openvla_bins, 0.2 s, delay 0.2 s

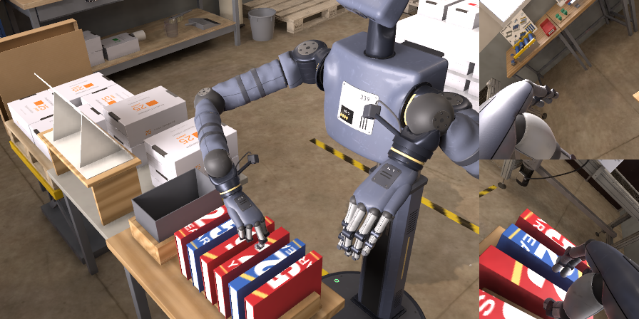R 34 206 1327, 6 82 57, 63 41 -66, 40, tips 15 19 124, 24 74 126, 7 74 125, -10 40 66, -22 39 59. L 224 123 881, 6 82 57, 80 -38 47, 96, tips 15 12 123, 21 -106 124, 4 -106 125, -13 -107 122, -28 -104 102. Camera 1142, -6 -82 -57

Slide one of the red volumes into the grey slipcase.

129 137 134 128 128 128 106 128 128 128 128 128 128 128 128 128 128 128 128 128 128 128 128 128 128 128 128 128 255 128 128 128 128 128 128 128 128 128 128 128 128 128 128 128
